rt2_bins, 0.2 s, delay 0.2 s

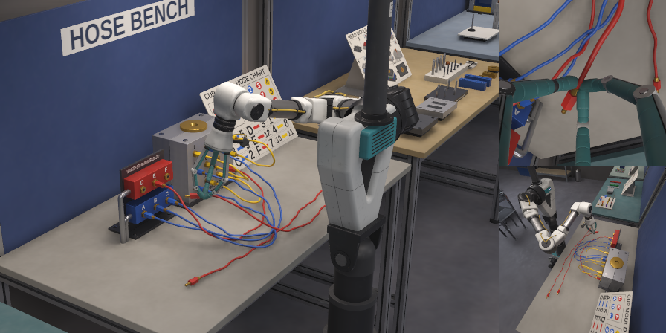R 499 -18 162, 15 24 -96, -58 81 11, 0, tips 0 -12 198, 2 1 198, -5 3 196. Base. Camera -831 1565 1159, 54 -74 -40, -80 -60 0

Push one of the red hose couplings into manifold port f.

0 147 118 128 131 125 100 187 128 128 128 128 128 128 128 128 128 128 128 128
